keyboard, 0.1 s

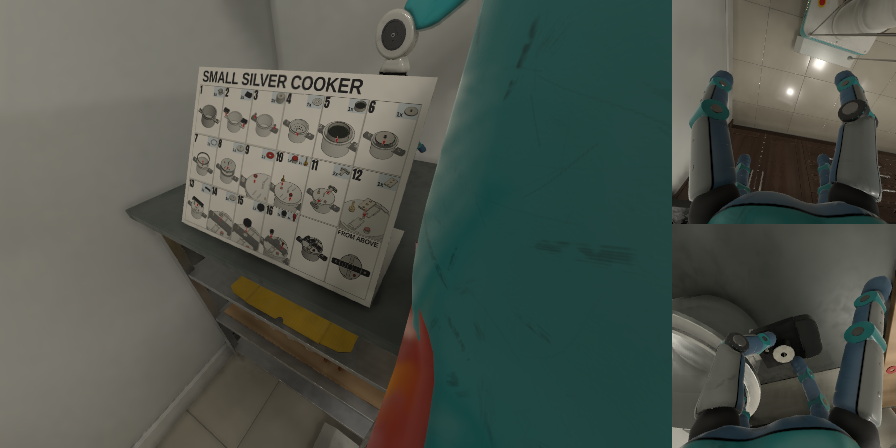R 111 195 526, 0 100 0, -1 0 -100, 29, tips 0 -21 123, 93 0 111, 0 21 123, -89 0 115. L -342 125 -232, 0 100 0, 87 0 50, 126, tips 0 73 123, 73 0 123, 0 -73 123, -73 0 123. Base. Head -60 38. Camera 291, 0 62 79, 100 0 0

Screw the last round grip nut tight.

R> x2 thumb 0 3 0 middle 0 -2 1 ring -1 0 -1
